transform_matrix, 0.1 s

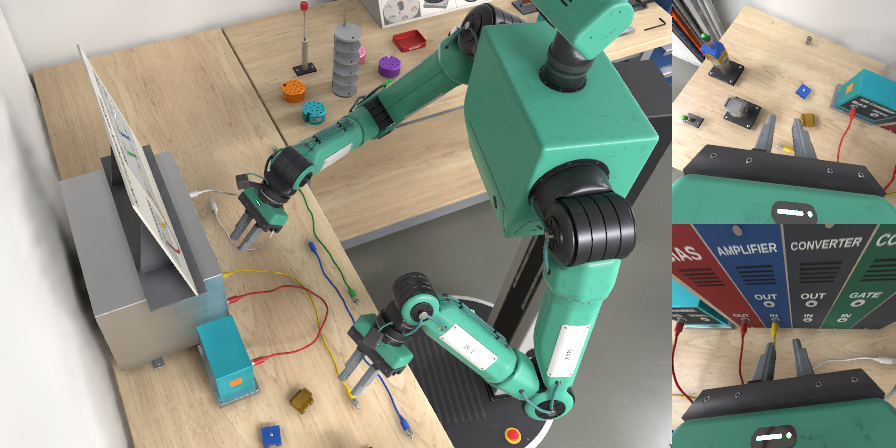R 628 -80 121, 60 28 -75, 43 -90 1, 25. L 452 310 176, 55 31 -78, 49 -87 0, 25. Base. Camera 611 824 1327, -13 -60 -79, -99 17 4
right matrix: 0.674 0.435 0.597 0.628 0.334 -0.900 0.278 -0.080 0.658 0.012 -0.753 0.121; gripper: 0.025
left matrix: 0.680 0.485 0.549 0.452 0.376 -0.874 0.306 0.310 0.629 -0.002 -0.777 0.176; gripper: 0.025
base: 0.000 0.000 0.000

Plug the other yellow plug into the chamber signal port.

right matrix: 0.617 0.578 0.535 0.621 0.452 -0.816 0.360 -0.118 0.644 0.020 -0.765 0.145
left matrix: 0.680 0.486 0.549 0.452 0.377 -0.874 0.307 0.310 0.629 -0.002 -0.778 0.176
